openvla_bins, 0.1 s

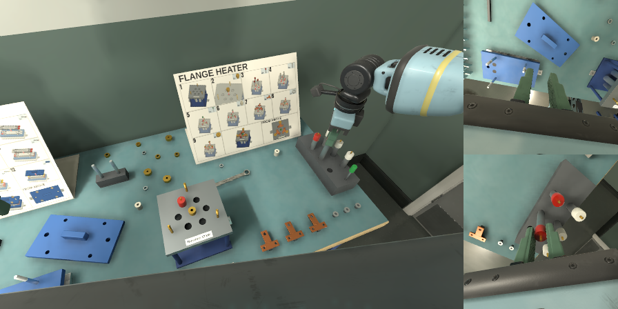R 293 -46 646, 1 63 77, 42 -71 57, 19. L -431 100 387, 0 64 77, 94 -26 21, 26. Base. Head -7 50. Camera 614, 0 -64 -77

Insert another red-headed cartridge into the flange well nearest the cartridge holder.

123 119 113 128 128 128 0 128 128 128 128 128 128 60 128 128 128 128 128
